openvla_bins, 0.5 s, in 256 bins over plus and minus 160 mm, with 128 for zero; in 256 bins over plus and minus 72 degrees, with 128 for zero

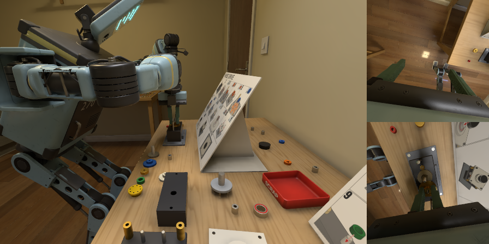R -38 -5 721, 4 95 31, 100 -3 -6, 17. L -61 -294 1087, 5 95 30, -5 31 -95, 110. Base. Camera 297, -5 -95 -30

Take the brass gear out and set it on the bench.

128 125 127 128 128 128 25 128 128 128 128 128 128 255 128 128 128
